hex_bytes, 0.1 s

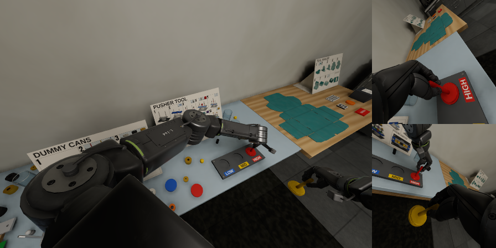R 455 485 164, 0 100 0, 17 0 99, 4, tips 13 31 105, 20 48 106, 5 47 106, -8 35 49, -18 34 45. L 380 575 388, 3 100 3, -72 4 -70, 4, tips 13 -28 104, 20 -44 106, 5 -45 106, -8 -35 49, -18 -34 44. Base. Head 35 46. Camera 655, 0 72 69, 100 0 0

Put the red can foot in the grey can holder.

800800800800800800FFF8008008008008008008008008008008008008008008008007FF7F3800800800F0B80081B8008037E38048007E6801800800800800800800800800800800800
